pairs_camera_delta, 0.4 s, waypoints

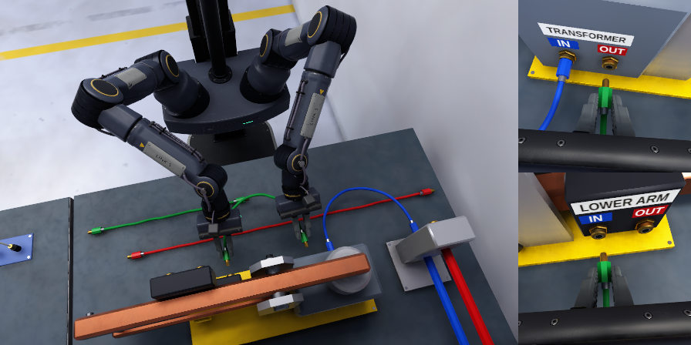R -91 216 923, 12 87 48, -98 17 -6, 16. L 120 166 935, 18 90 40, -96 25 -11, 16. Base. Camera 1005, -1 -42 -91

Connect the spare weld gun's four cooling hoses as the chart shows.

R: position x=+2 y=+5 z=-2 rotation rx=+0.0 ry=-1.0 rz=-2.3 grip=-16 | L: position x=+0 y=+11 z=+10 rotation rx=-0.1 ry=+1.2 rz=+2.7 grip=-16
